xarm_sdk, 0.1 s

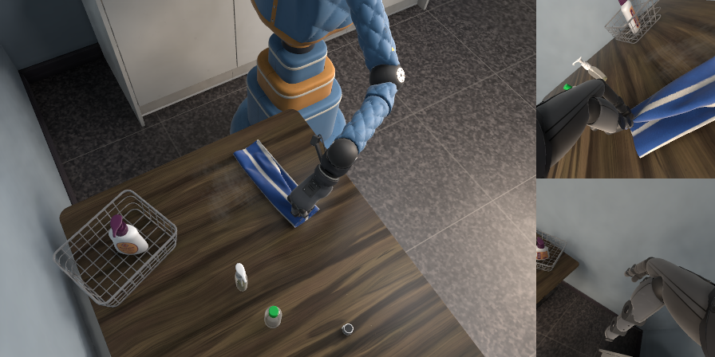R 596 52 1327, 0 0 -100, 100 0 0, 96, tips 17 -13 122, 29 106 123, 6 107 125, -18 107 121. L 397 634 804, -3 -1 -100, -99 -16 3, 0, tips 16 -39 124, 24 -49 124, 6 -49 126, -14 -43 56. Camera 765 1052 1905, -26 -42 -87, -87 50 2
right.set_servo_cartesian([596.1, 52.1, 1326.9, 179.9, 0.2, 90.0])
right.set_gripper_position(850)
right.move_thumb(16.8, -12.6, 122.0)
right.move_index(29.1, 106.0, 123.5)
right.move_middle(5.6, 106.9, 124.6)
right.move_ring(-18.0, 106.8, 121.1)
left.set_servo_cartesian([396.6, 634.2, 804.4, 178.0, -0.1, -80.7])
left.set_gripper_position(0)
left.move_thumb(16.1, -39.2, 124.3)
left.move_index(23.6, -49.1, 124.5)
left.move_middle(5.6, -49.0, 125.7)
left.move_ring(-13.6, -42.8, 56.2)

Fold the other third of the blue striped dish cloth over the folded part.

right.set_servo_cartesian([596.1, 52.2, 1327.0, 179.8, 0.2, 90.0])
left.set_servo_cartesian([378.0, 633.4, 810.7, 171.2, -0.1, -80.7])
left.move_thumb(19.2, -62.0, 115.0)
left.move_index(22.7, -38.2, 119.7)
left.move_middle(5.6, -37.4, 119.2)
left.move_ring(-13.5, -42.9, 56.1)
